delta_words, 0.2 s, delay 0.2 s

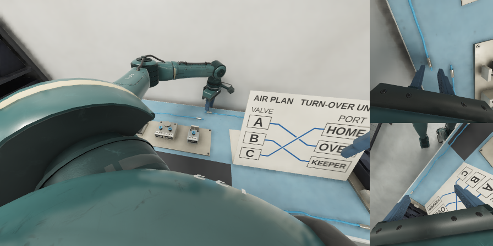R 358 212 73, 0 100 0, -67 0 74, 110. L 135 451 529, -2 100 0, -63 -1 -78, 32. Base. Head 48 48. Camera 504, 0 74 67, 100 0 0

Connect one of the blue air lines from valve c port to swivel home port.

R right 0 L right 6 down 3 away 1 tipaway 1 ccw 17 tipleft 1 B500500500
